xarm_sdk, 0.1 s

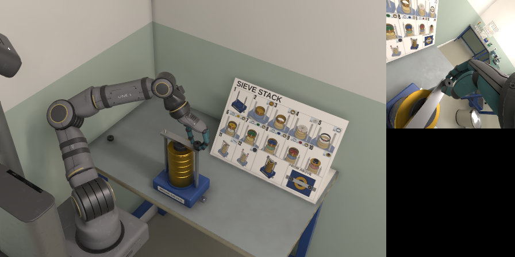R 376 -142 244, 1 1 -100, 9 -100 -1, 19, tips 12 26 104, 18 57 105, 3 58 105. Base. Camera -506 -713 1207, 63 42 -65, 56 -83 1
arm.set_servo_cartesian([375.7, -141.9, 243.7, -179.2, -0.4, 5.2])
arm.set_gripper_position(199)
arm.move_thumb(12.5, 25.7, 103.8)
arm.move_index(18.2, 56.9, 105.4)
arm.move_middle(2.9, 57.6, 105.3)
base.move(0.0, 0.0, 0.0)

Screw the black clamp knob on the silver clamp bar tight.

arm.set_servo_cartesian([375.3, -144.0, 242.7, -180.0, 0.0, -1.1])
arm.set_gripper_position(219)
arm.move_thumb(12.5, 23.7, 103.8)
arm.move_index(17.1, 57.3, 105.4)
arm.move_middle(3.0, 57.7, 104.7)
base.move(-0.2, -0.1, 0.0)
